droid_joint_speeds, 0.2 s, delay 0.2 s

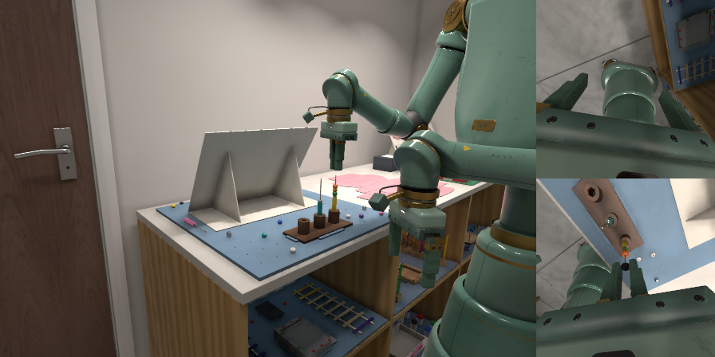R joints 16 11 -16 107 124 162 -67, 388 -209 982, 0 0 -100, 25 -97 0, 13. L joints 5 0 -27 91 40 -115 65, 334 100 848, 0 0 -100, 0 -100 0, 110. Torso joints 494. Base. Camera 657 617 1142, -9 -97 -23, -100 10 0

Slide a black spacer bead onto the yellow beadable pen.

[-0.04, -0.03, 0.04, 0.00, 0.00, -0.06, 0.01, 0.91, 0.00, 0.00, 0.00, 0.00, 0.00, 0.00, 0.00, 0.00, 0.000, 0.000, 0.000, 0.00]
